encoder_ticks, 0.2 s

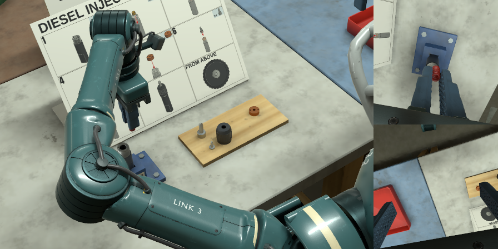R joints 144 31 -91 88 -42 115 -112, 327 -131 367, 0 0 -100, 0 100 0, 110. L joints 131 49 -120 88 -65 93 -54, 482 306 163, 0 0 -100, -100 -7 0, 11. Torso joints 258. Base. Camera -317 545 978, 64 -28 -71, -47 -88 -7
3681,2402,1009,3051,1572,3357,771,110,3534,2608,679,3051,1309,3107,1439,11,258,0,0,2048

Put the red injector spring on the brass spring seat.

3681,2402,1009,3049,1572,3358,771,110,3533,2634,662,3047,1292,3103,1409,8,257,0,0,2048
